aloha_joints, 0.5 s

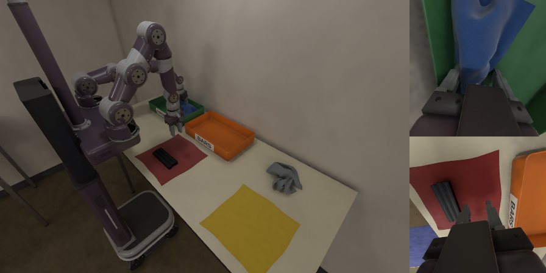R joints 0 39 -7 145 -165 -3 75, 327 -185 116, 0 1 -100, 100 0 0, 38. L joints -4 84 -8 53 0 47 -86, 626 148 21, 6 0 -100, -100 1 -6, 72. Torso joints 806. Base. Camera -141 -922 760, 53 58 -62, 72 -69 -3
[-0.073, 1.463, -0.134, 0.930, -0.003, 0.818, -1.502, 0.77, -0.005, 0.687, -0.123, 2.524, -2.872, -0.050, 1.307, 0.40, 0.806, 0.000, 0.000, 0.000]

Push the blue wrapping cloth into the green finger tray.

[-0.070, 1.527, -0.159, 0.835, -0.002, 0.926, -1.507, 0.77, -0.005, 0.687, -0.123, 2.524, -2.872, -0.050, 1.306, 0.40, 0.806, 0.000, 0.000, 0.000]
